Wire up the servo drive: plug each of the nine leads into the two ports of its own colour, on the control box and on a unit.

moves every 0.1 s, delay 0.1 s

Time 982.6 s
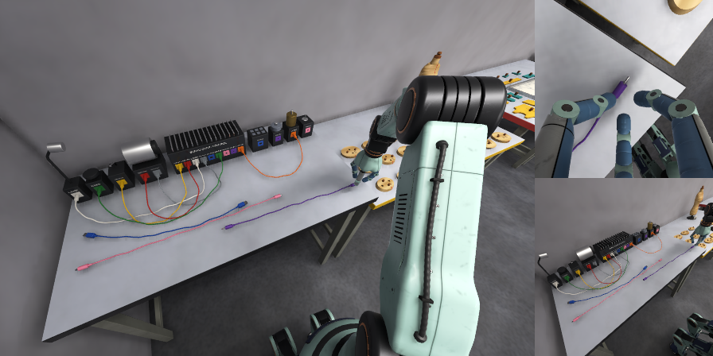C548 R593656391502600505542503409025t500481647i520511647m483509647e567541324

R501510501498502501500
R500505500
hold
hold
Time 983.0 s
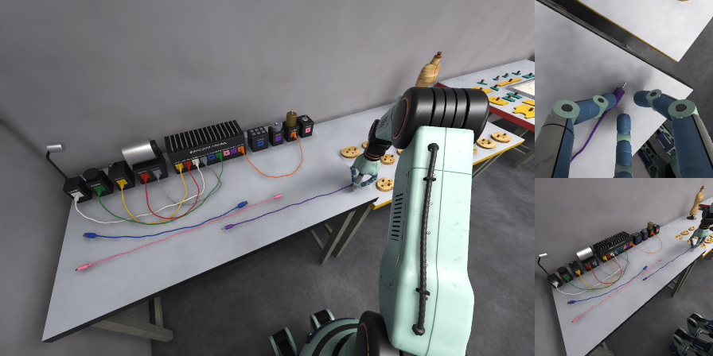C548 R594661391500600500538500408025t500481647i520511647m483509647e569546327

Rt500498499i498499500m502499500
hold
Rt500498499
Rt500496500i498499500m502499500
Rt500495501
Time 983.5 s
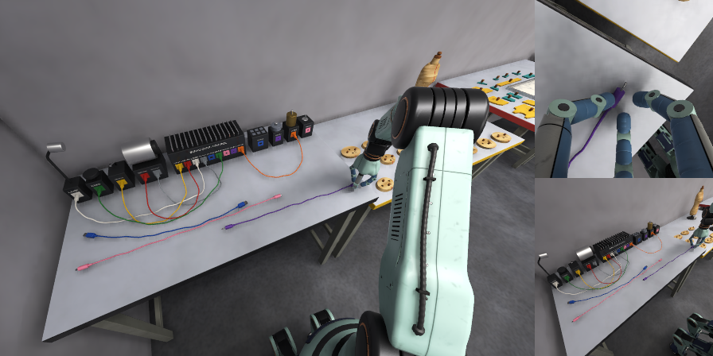C548 R594661392500600500539500408024t500479646i518510647m485509647e569545327

Ri498499500m502499500
Ri498499500m502499500
Rm502499500
Ri498499500m502499500
Rm503499499
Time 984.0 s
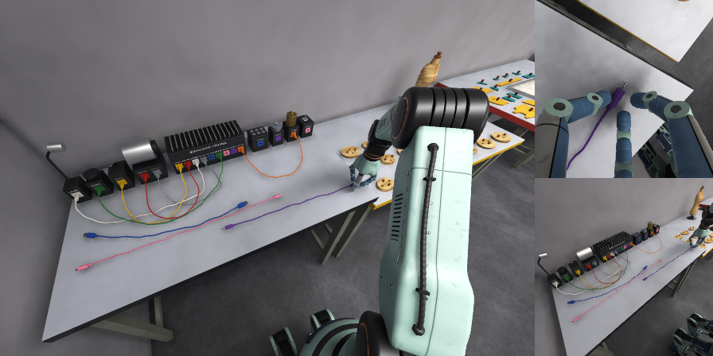C548 R594661392500600500539500408022t500474647i515508647m488507647e569545327

Ri498499500
Ri498499500
hold
Ri498499500
Ri498499500
R500502500500501500500i497499499
R499503500499502500500
R499504501
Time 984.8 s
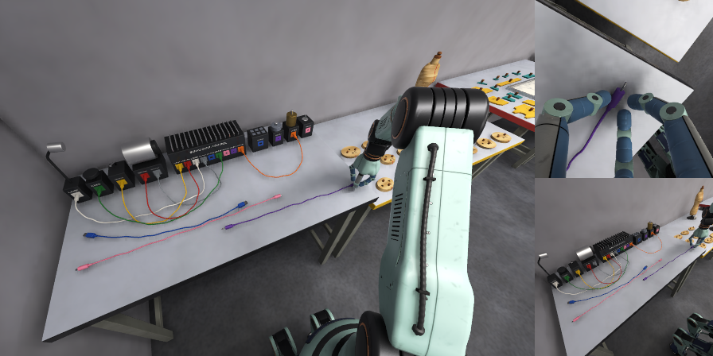C548 R594661392500600500538500407018t500474647i512506647m490506646e569546327

R499505501500501500500
R499505500
R500503499
R500502499
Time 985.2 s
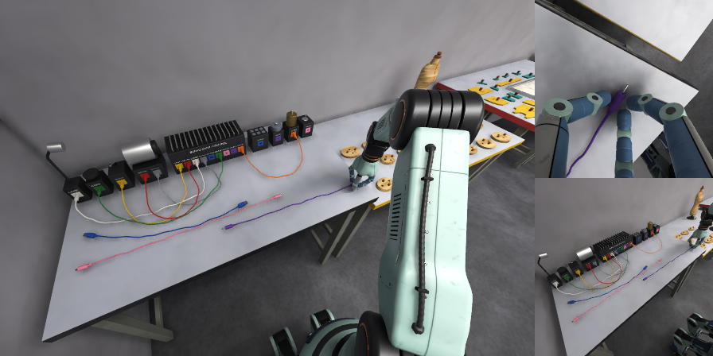C548 R593663392500600500536500407018t500474647i510506646m490506646e569547328

hold
hold
hold
R500501501
hold
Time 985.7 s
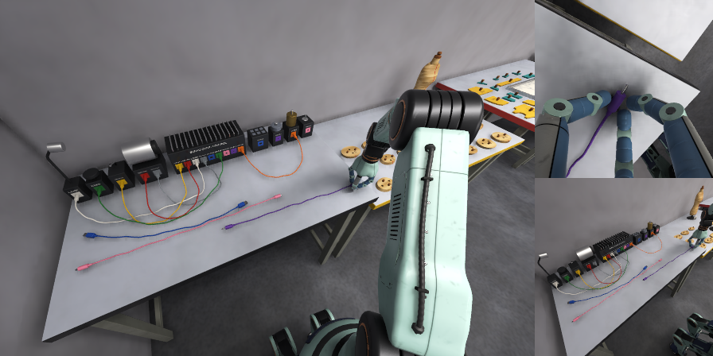C548 R593663392500600500536500407017t500474647i510506646m490506646e569547328

R500500502
R500500502
hold
hold
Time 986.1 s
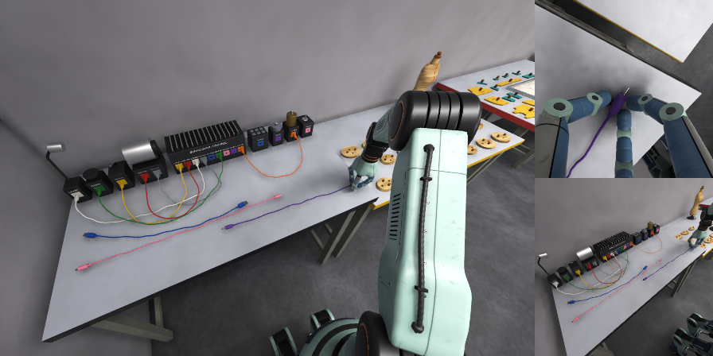C548 R593664392500600500536500407017t500474647i510506646m490506646e569548328

hold
Rt500502501
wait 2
Rt500502500
Rt500503500
hold
